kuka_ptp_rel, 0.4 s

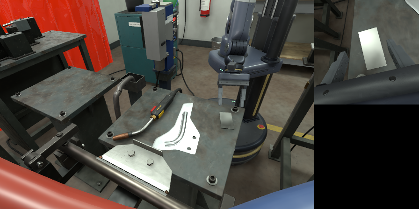R joints -53 40 118 -21 -15 -168, 309 366 78, 28 53 -80, 89 -45 1, 72. Torso joints 408. Camera 713 824 526, -17 -77 -62, -96 27 -7

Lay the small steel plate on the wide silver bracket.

PTP_REL {A1 0.45, A2 9.15, A3 -6.06, A4 -1.09, A5 -0.45, A6 0.67}
